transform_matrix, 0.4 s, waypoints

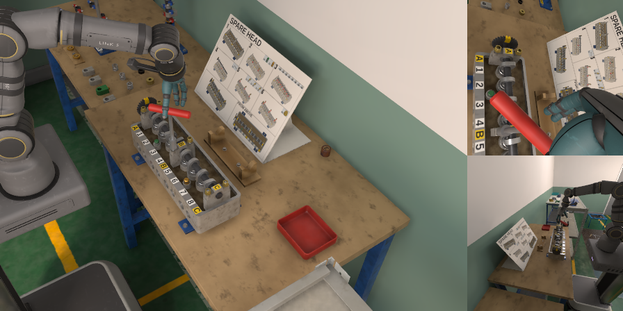R 425 -113 302, -26 -22 -94, 72 60 -34, 81, tips 12 -9 104, 18 87 105, 4 88 105. Base. Camera 29 -981 1101, 39 58 -72, 84 -54 2
matrix: -0.644 0.720 -0.260 0.425 0.765 0.604 -0.223 -0.113 -0.004 -0.342 -0.940 0.302; gripper: 0.081; thumb: 0.012 -0.009 0.104; index: 0.018 0.087 0.105; middle: 0.004 0.088 0.105
base: 0.000 0.000 0.000

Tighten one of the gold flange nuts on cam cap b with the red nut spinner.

matrix: -0.731 0.642 -0.232 0.383 0.683 0.686 -0.252 -0.164 -0.003 -0.342 -0.940 0.302; middle: 0.004 0.087 0.106
